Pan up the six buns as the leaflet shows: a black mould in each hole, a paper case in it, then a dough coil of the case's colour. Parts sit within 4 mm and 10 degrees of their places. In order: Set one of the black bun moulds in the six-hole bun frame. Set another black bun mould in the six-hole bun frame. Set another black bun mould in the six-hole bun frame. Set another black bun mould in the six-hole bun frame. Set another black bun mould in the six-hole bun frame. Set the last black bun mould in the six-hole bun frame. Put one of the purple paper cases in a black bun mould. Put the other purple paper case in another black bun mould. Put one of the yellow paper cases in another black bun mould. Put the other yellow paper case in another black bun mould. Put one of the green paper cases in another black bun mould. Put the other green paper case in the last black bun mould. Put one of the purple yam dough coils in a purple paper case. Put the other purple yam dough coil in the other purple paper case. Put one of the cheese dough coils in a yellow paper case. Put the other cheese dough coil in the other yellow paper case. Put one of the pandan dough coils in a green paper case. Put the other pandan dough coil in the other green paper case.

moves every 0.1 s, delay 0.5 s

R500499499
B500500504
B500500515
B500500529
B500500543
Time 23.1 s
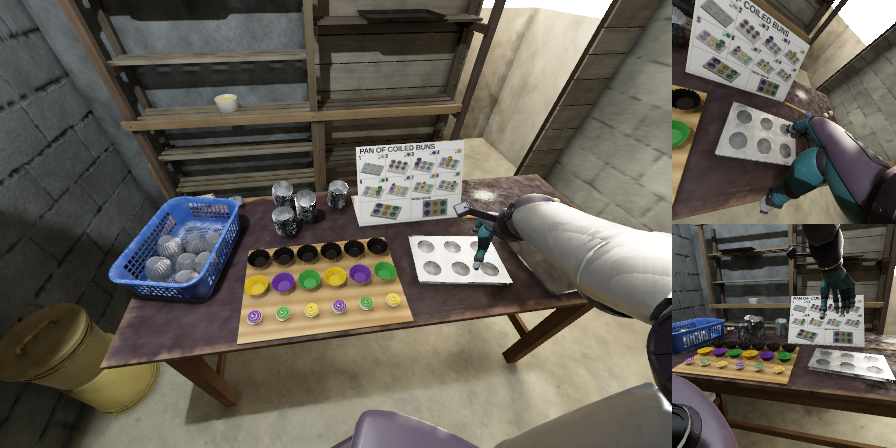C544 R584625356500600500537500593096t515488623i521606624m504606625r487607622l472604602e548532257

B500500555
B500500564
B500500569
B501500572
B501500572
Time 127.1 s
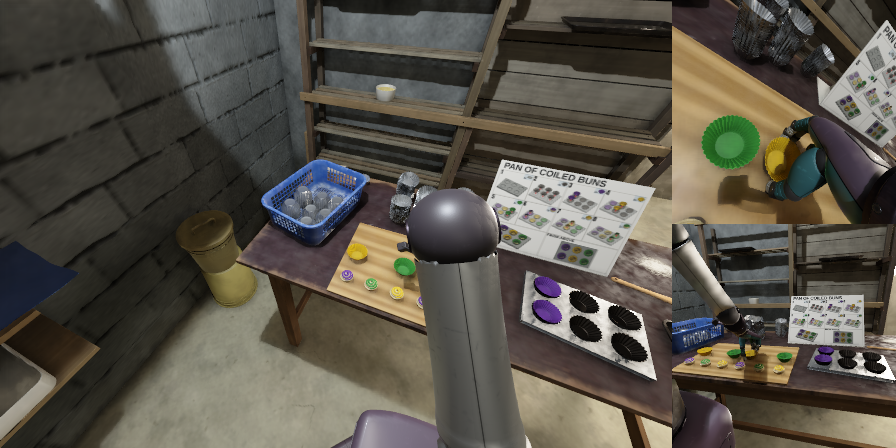C544 R571678372500600500555500584062t515508625i524585626m506585625r490540566l479539559e530556303

Rm500498500
Rt500502500i500499500r500500499
Rm500497500
Rm500498500
R500498499t500501500
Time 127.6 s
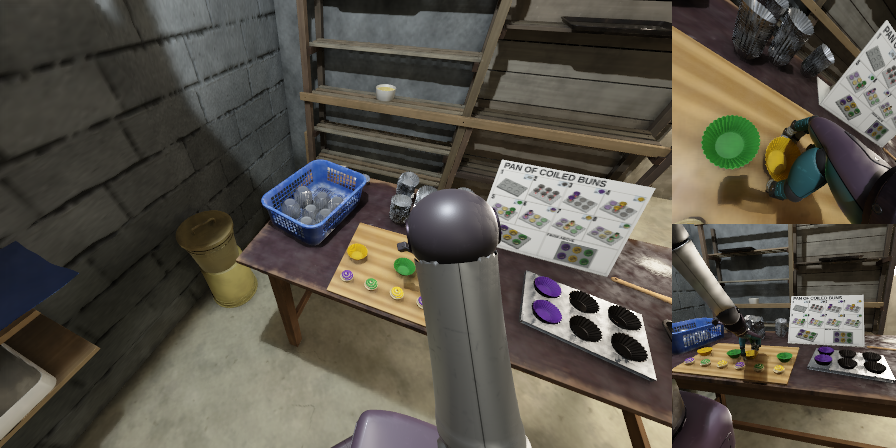C544 R571678372500600500555500584059t515509624i524584626m506584626r490541563l479539557e530556303

R500492498r500500501
R501483498l500500501
R506472497500501500500t500501500
R514465496500503500500r500500501
R528466492500506500500
R543471487500509500500
R556479485500512500500
R563486484500513500500
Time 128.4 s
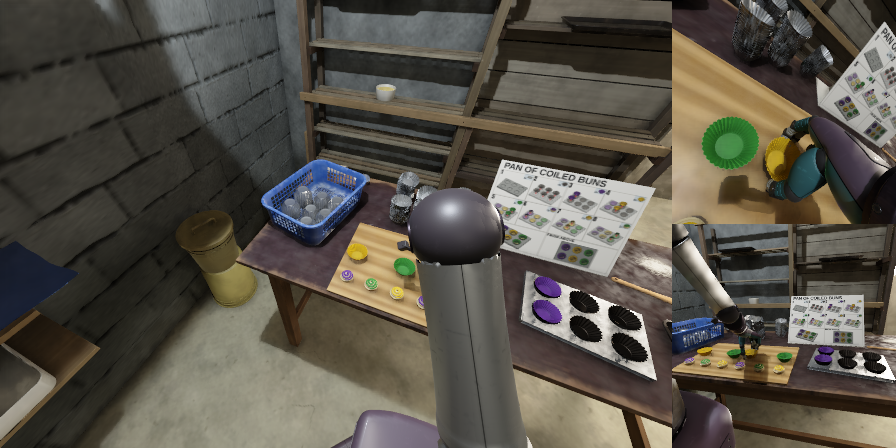C544 R571676372500600500555500584059t515509624i524583626m506583626r490541563l478539557e530554301

R566492486500514500500
R567496486500514500500
R567498486500514500500
R566499485500514500500l501500501
R566500485500514500500
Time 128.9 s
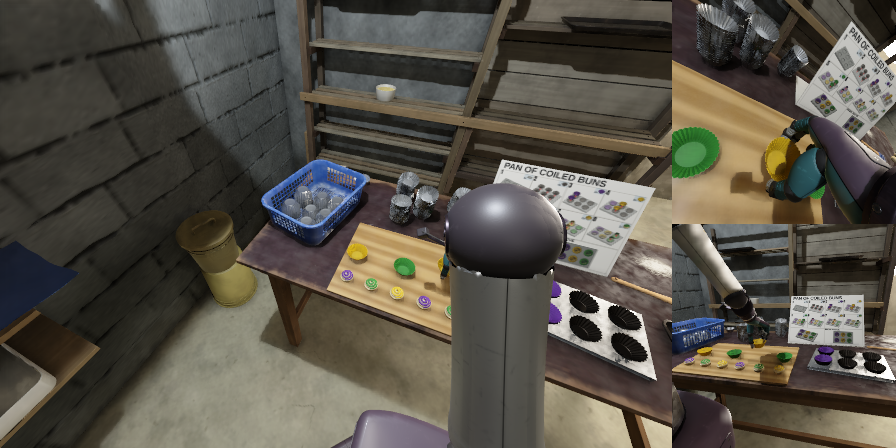C544 R587662368500600500564500577059t515509624i524583626m506583626r490541564l478539558e540547293

R567500485500513500500
R569500484500512499500e539512503
R570500483500512499500e541513502
R570499483500512499500e540515501
R568499484500511500500e539518502
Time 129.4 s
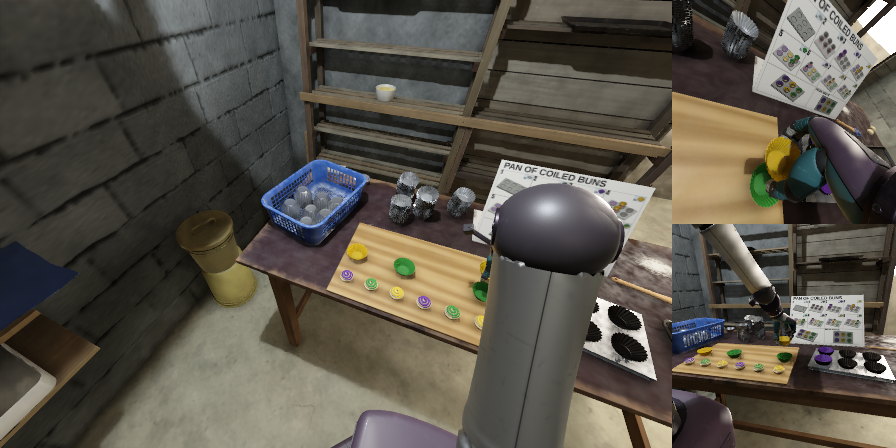C544 R616661362500600500579500561059t515509624i524583626m506583626r490541564l479539558e554549296

R567500486501511500500
R566501487501510500500
R561502487501509500500
R555503488500508499500
R543504490500506499500
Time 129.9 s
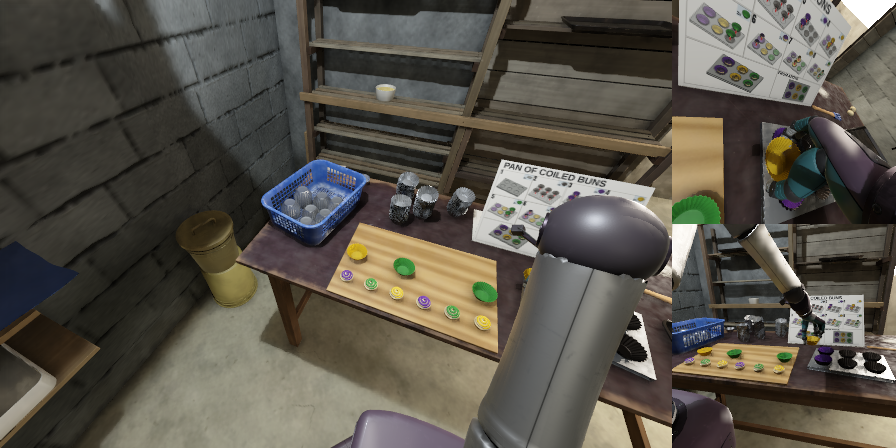C544 R646661355500600499589500545059t515509624i524583626m506583626r490541565l479539559e571555297

R533506492500505499500
R519506494
R509506497
hold
hold
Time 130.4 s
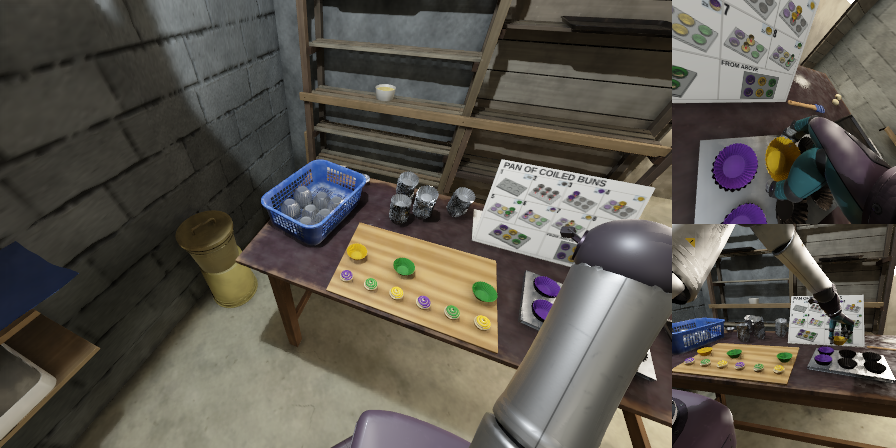C544 R673662350499600500595501532059t515509624i524583626m506583626r490541565l479539559e586565297

R499500499
hold
hold
hold
hold
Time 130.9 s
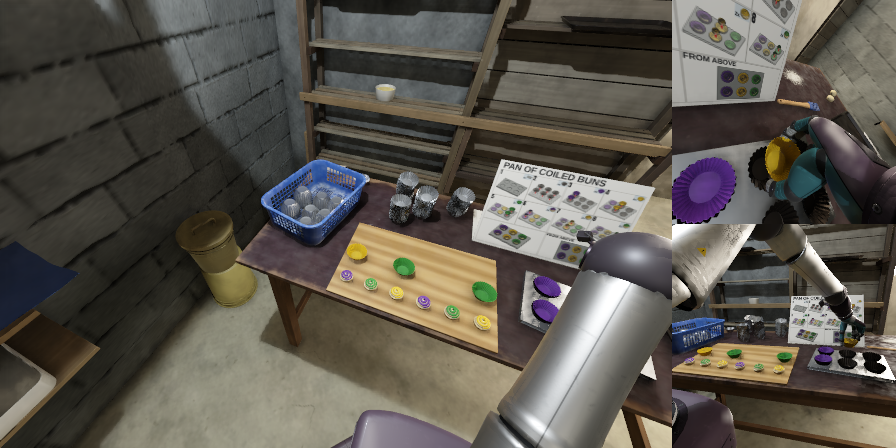C544 R680665348500600500596500529059t515509624i524583626m506583626r490541565l479539559e589568297

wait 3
R498504499
R497511499
R497517499
R498518499
R499516499
R499513499
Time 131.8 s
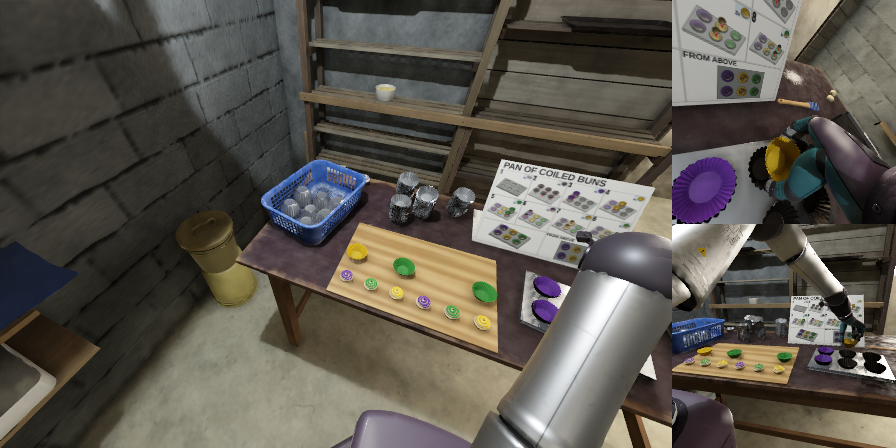C544 R680666348500600500596500529059t515509624i524583626m506583626r490541565l479539559e589569298

R499509499
hold
R500502499
hold
hold
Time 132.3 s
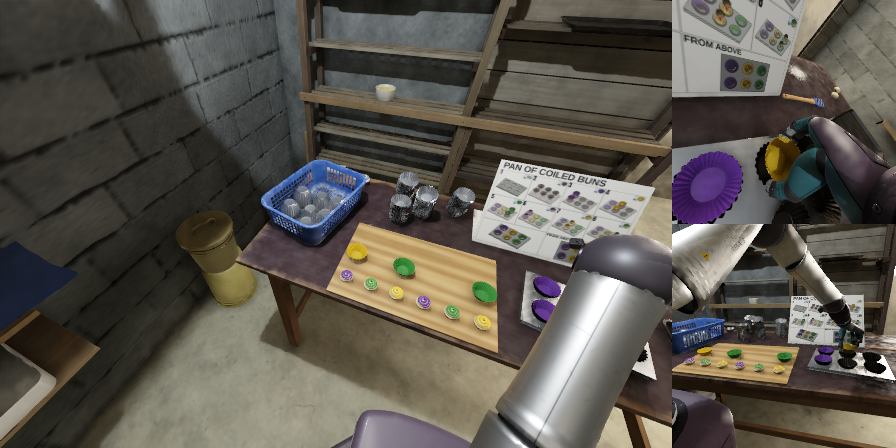C544 R680672348500600500596500529059t515509624i524583626m506583626r490541565l479539559e590571299

hold
R499499499t500501500m500499500
R499498499t500501500m500500501
Rt500498500i500502500m500502500
Rt500495500i500505500m500505500
Rt500489500i500511500m500513499
Rt500487500i500514500m500516500r500500501
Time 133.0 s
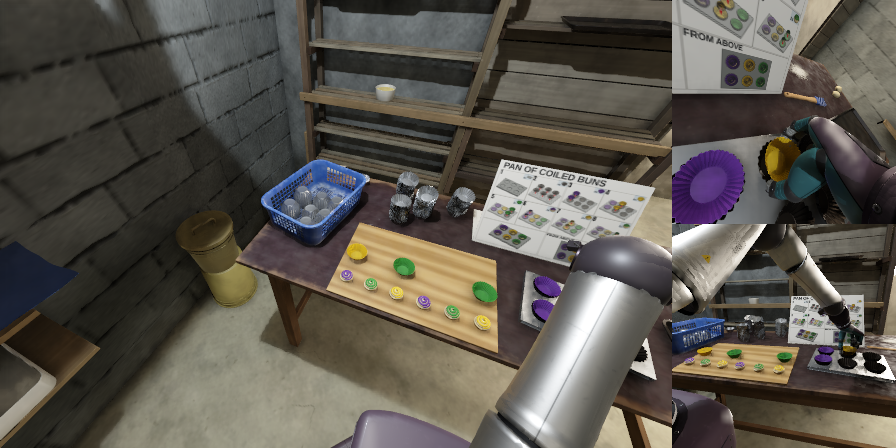C544 R680674348500600500596500529059t515509624i524583626m506582626r490541565l479539559e591573300

Rl500500501
R499498500m500505500
R499493500r500500501
R498486500
R490479502500499500500
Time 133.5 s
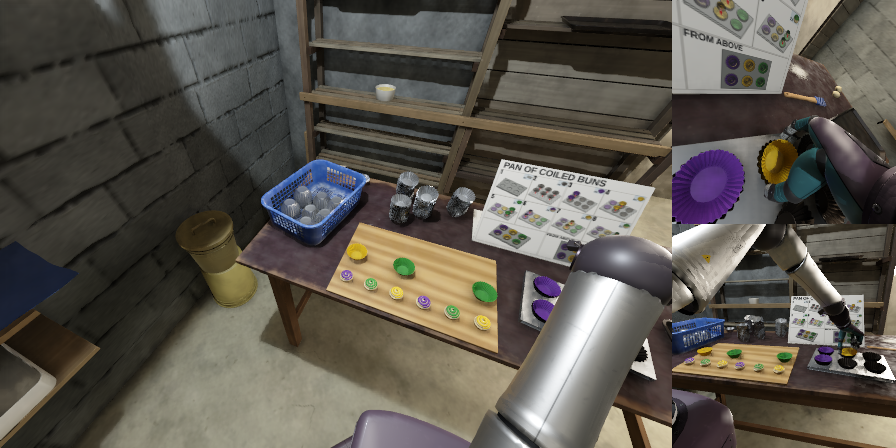C544 R680674348500600500596500529082t515498624i524595626m506595626r490541565l479539559e591572300

R479473505500497500500
R464473509500495500500
R453477513500493500500
R445486515500491500500
R440493516500490500500
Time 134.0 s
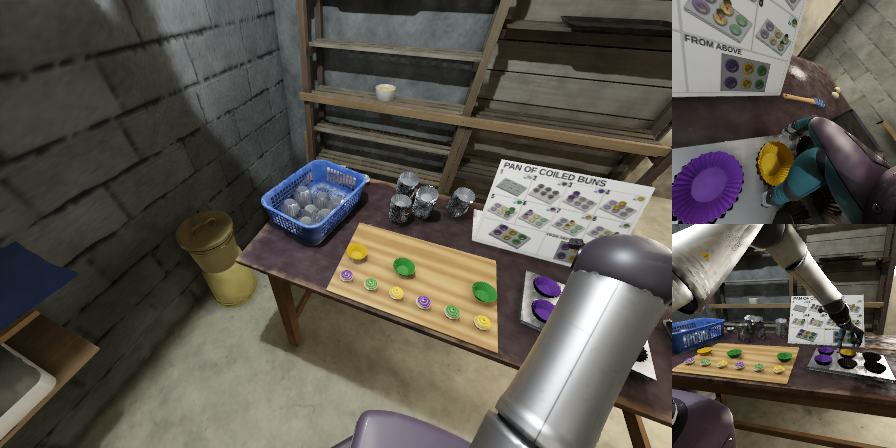C544 R679670348500600500596500530091t515494624i524599626m506600626r490541566l479539560e589570299

R437498516500489500500
R435501516500489501500
R435501516500489501500
R436499517500489500500
R436498518500488500500
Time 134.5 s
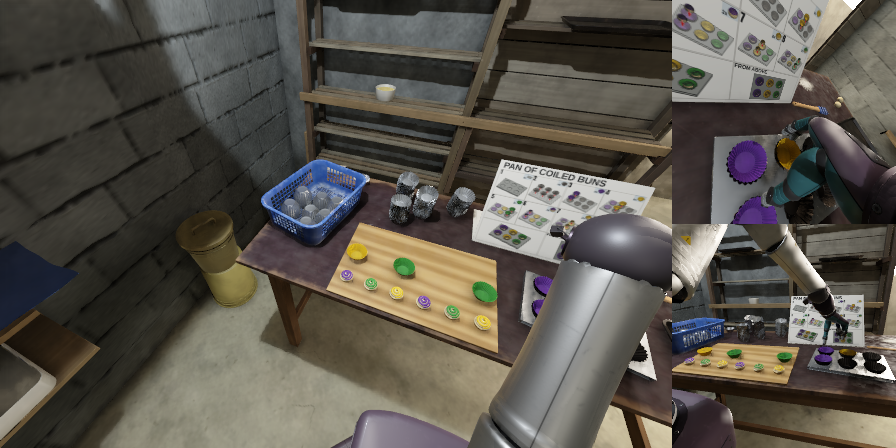C544 R659662354500600500592500540091t515494624i524599626m506600626r490541566l479539560e576559298

R435496519500488500500
R434497518500487501500
R434499517500487501500
R434500516500487501500
R434499516500487500500
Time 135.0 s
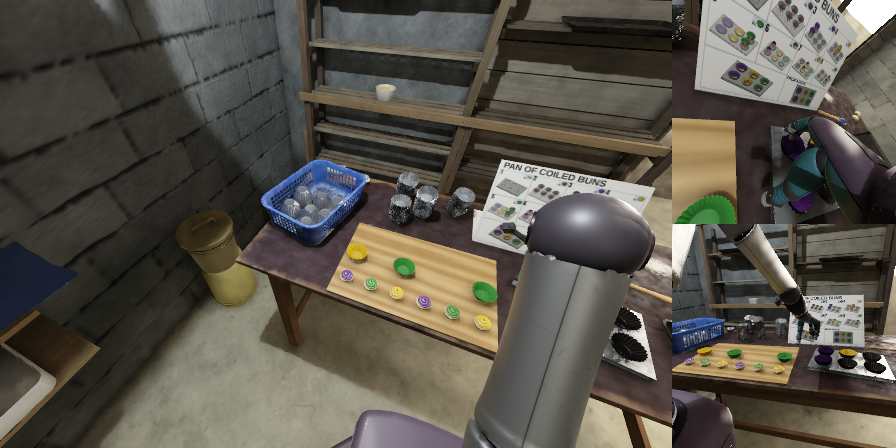C544 R634662361501600500585499553091t515494624i524599626m506600626r490541566l479539560e564554298

R435499517500486500500
R437500517500486500500
R437500517500486500500
R435500518500486500500
R434499518500486501500
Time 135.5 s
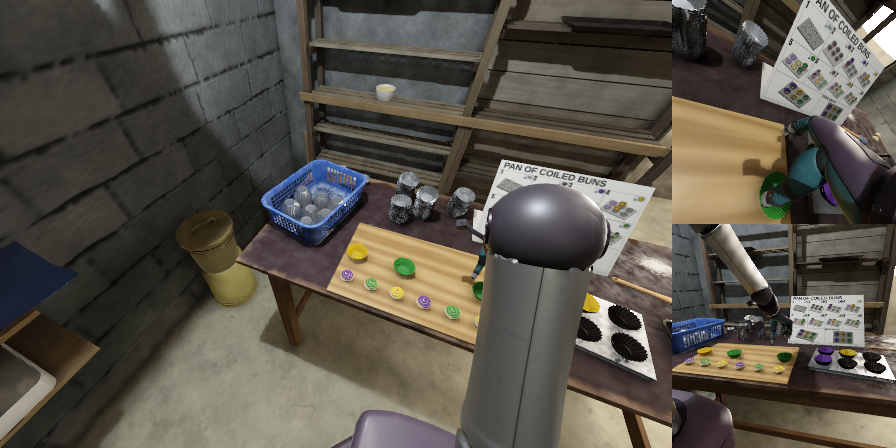C544 R605661370500600500573500569091t515494624i524599626m506600626r490541566l479539560e549549297

R434500517500486501500
R436500516500487501500
R437500516500487500500
R438499516500487500500
R437498516500487500500
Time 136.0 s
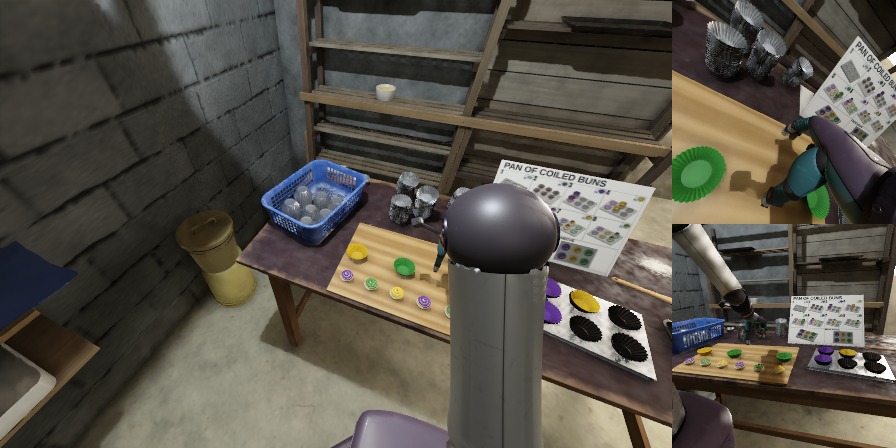C544 R573661379500600500555500584091t515494624i524599626m506600626r490541566l479539560e535549296

R438498517501487500500
R439499518501487501500
R442501517500488501500e489510508
R447504516500490500500e489512510
R457507512500492500500e488512510
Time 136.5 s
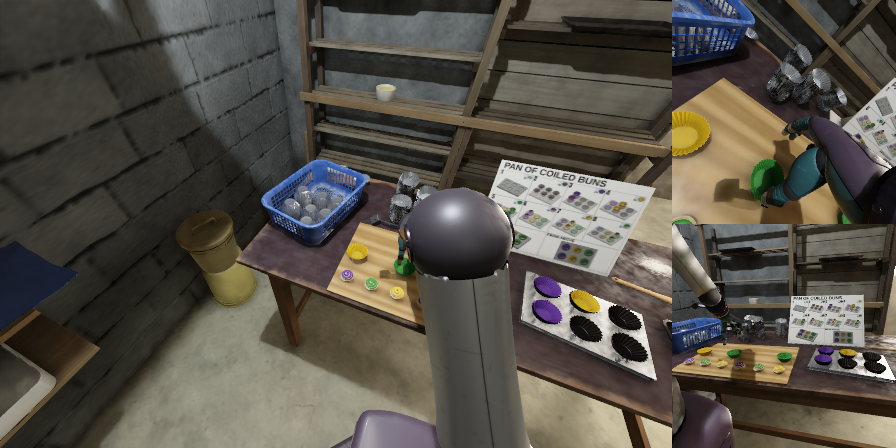C544 R548662386500600500539500592091t515494624i524599626m506600626r490541566l479539560e527550295

R468509508501494500500e489512509
R480509504e492509507
R491508501e495507505
Re497504503
R500501499
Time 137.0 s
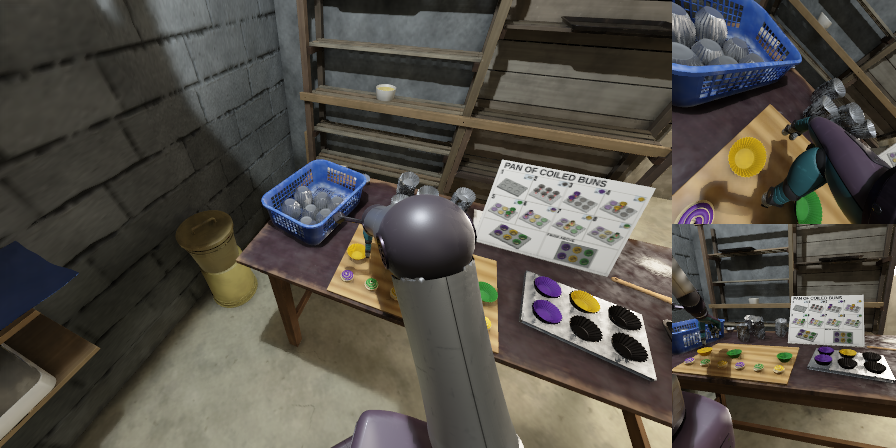C544 R521663394501600500520500598091t515494624i524599626m506600626r490541566l479539560e520555298

hold
hold
hold
hold
R501500498
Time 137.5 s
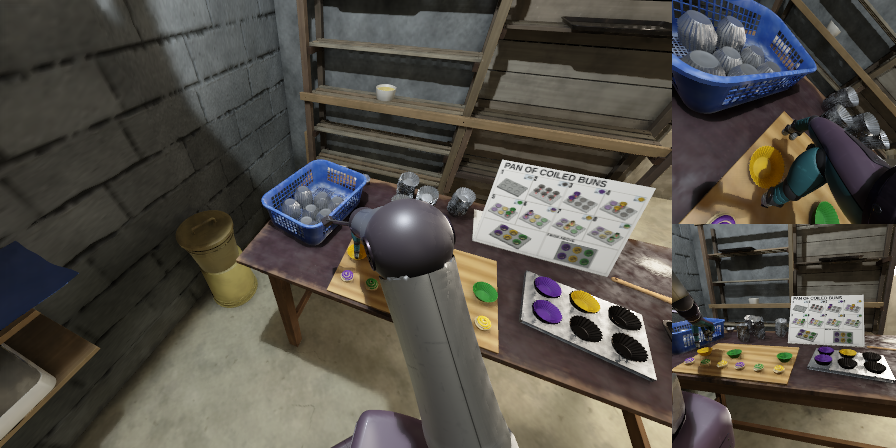C544 R516666396500600500518500598091t515494624i524599626m506600626r490541566l479539560e517557300

R502500498
R502499498
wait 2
R501499498
hold
R500502499
R499510500
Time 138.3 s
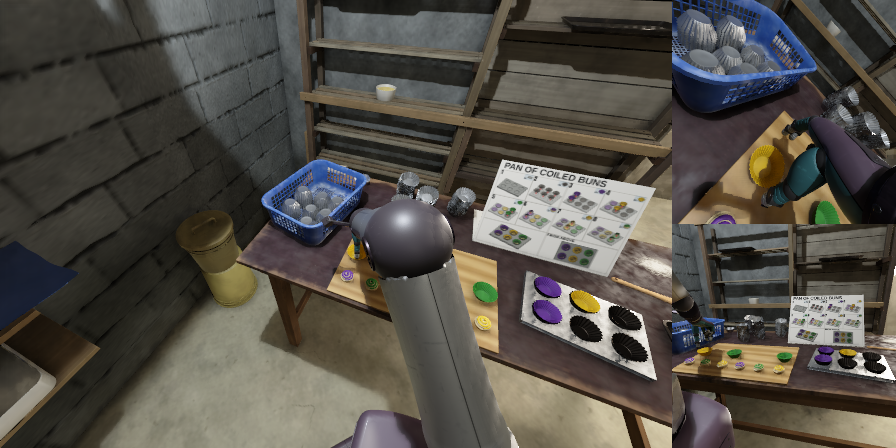C544 R516666395500600500518500598091t515494624i524599626m506600626r490541566l479539560e517557300

R498518500
R498525500
R498525500
R500521499
R502514498
R503507498
R502503498
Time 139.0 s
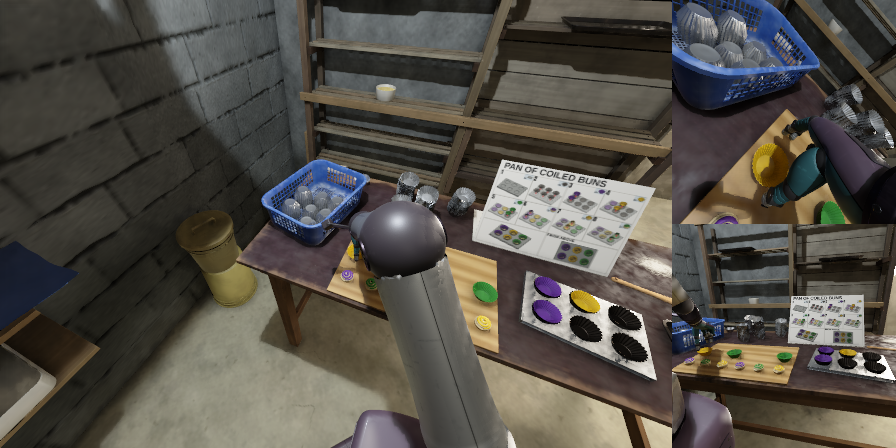C544 R515672396500600500518500598091t515494624i524599626m506600626r490541566l479539560e515560302

hold
hold
Rt500503500i500499500m500499500
Rt500512500i500489500m500489500
Rt500512500
